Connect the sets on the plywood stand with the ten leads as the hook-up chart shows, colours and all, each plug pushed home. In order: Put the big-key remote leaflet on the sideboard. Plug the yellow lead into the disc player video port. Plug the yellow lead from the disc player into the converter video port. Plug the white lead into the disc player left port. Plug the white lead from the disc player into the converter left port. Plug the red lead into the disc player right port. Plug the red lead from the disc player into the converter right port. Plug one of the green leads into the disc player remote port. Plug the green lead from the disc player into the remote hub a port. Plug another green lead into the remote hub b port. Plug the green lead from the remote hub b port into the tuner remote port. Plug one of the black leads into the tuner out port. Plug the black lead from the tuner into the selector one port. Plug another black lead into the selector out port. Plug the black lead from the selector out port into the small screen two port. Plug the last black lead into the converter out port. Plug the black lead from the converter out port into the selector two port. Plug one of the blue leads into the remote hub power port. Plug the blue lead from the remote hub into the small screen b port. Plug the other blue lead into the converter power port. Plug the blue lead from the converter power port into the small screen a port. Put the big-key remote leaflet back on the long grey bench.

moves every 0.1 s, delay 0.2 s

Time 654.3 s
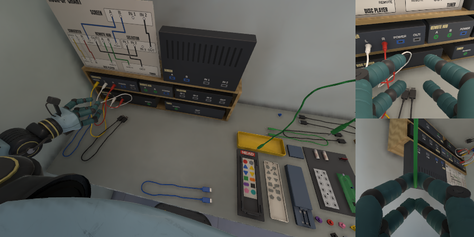C554 R585537300461567564415501447000t518496632i519506633m481505632r481495632e625543205 L423605335543531585589503454020t519518631i519482631m481482631r481519631e380532238 E517554

hold
hold
hold
R501500498
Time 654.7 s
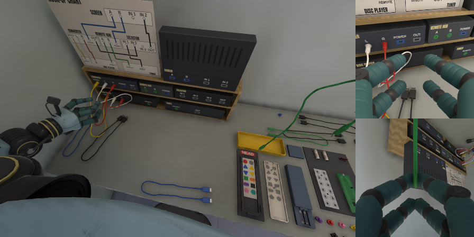C554 R585536300461567564415501447000t518496632i519506633m481505632r481495632e625543205 L423605335543531585589503454020t519518631i519482631m481482631r481519631e380532238 E517554

R502500498500501500500
R505500497500502500500
R507500497500503500500
R509501496500504500500
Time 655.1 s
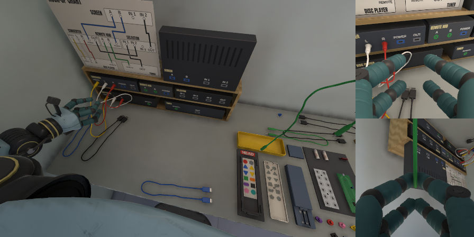C554 R586537300462567564415501448000t518495632i519506633m481505632r481495632e625543205 L423605335543531585589503454020t519518631i519482631m481482631r481519631e380532238 E517554

R510502496500504500500
R511502495500505500500
R511503496
R510503496500504499500
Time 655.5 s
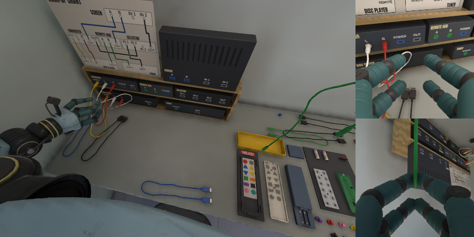C554 R589537299464567565413501451000t518496632i519506633m481505632r481495632e625545203 L423605335543531585589503454020t519518631i519482631m481482631r481519631e380532238 E517554

R508504497500504499500e500506497
R506504499e500504498
R502504501e500502500
R497504503500500500500e500499501
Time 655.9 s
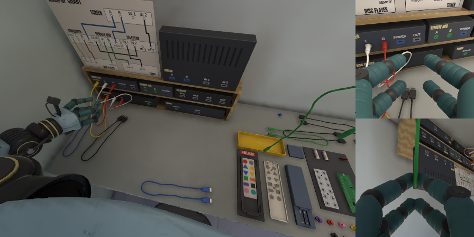C554 R592538298467567567411501455000t518496632i519506633m481505632r481495632e625546202 L423605335543531585589503454020t519518631i519482631m481482631r481519631e380532238 E517554

R493504505500498500500e501497503
R490503506500497500500e501494504
R491502504e500496503
R494501501500498501500e500498501
